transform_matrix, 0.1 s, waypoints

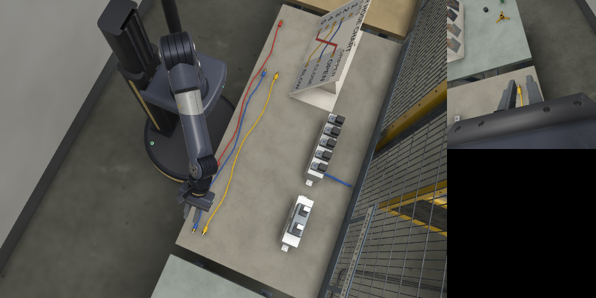R 322 -485 1054, 2 -63 -78, -100 -3 0, 22. Base. Camera 502 -540 2292, -14 24 -96, 91 41 -3
matrix: 0.025 -0.999 0.022 0.322 -0.776 -0.034 -0.630 -0.485 0.631 -0.002 -0.776 1.054; gripper: 0.022
base: 0.000 0.000 0.000

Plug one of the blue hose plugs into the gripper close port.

matrix: 0.025 -0.999 0.022 0.323 -0.776 -0.034 -0.630 -0.485 0.631 -0.001 -0.776 1.016
